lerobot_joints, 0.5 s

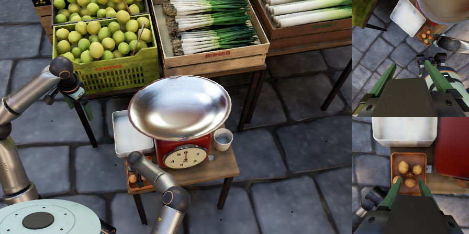R joints 111 -6 -122 83 -72 50 -139, 451 92 632, 18 16 -97, 64 -77 0, 47. L joints -25 147 55 69 136 -115 29, 396 270 1020, 0 0 -100, 0 -100 0, 80. Torso joints 61. Camera 42 -389 1983, 45 32 -83, 56 -83 -1
{"right_j1.pos": 110.9, "right_j2.pos": -5.8, "right_j3.pos": -122.2, "right_j4.pos": 82.7, "right_j5.pos": -71.7, "right_j6.pos": 50.1, "right_j7.pos": -139.1, "right_grip.pos": 59, "left_j1.pos": -25.0, "left_j2.pos": 146.7, "left_j3.pos": 54.8, "left_j4.pos": 69.0, "left_j5.pos": 135.7, "left_j6.pos": -115.0, "left_j7.pos": 29.2, "left_grip.pos": 100, "t1.pos": 61.4}

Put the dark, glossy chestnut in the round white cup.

{"right_j1.pos": 105.7, "right_j2.pos": -7.9, "right_j3.pos": -125.0, "right_j4.pos": 79.1, "right_j5.pos": -74.6, "right_j6.pos": 47.4, "right_j7.pos": -138.9, "right_grip.pos": 54, "left_j1.pos": -25.0, "left_j2.pos": 146.6, "left_j3.pos": 54.8, "left_j4.pos": 69.1, "left_j5.pos": 135.7, "left_j6.pos": -115.0, "left_j7.pos": 29.2, "left_grip.pos": 100, "t1.pos": 61.4}
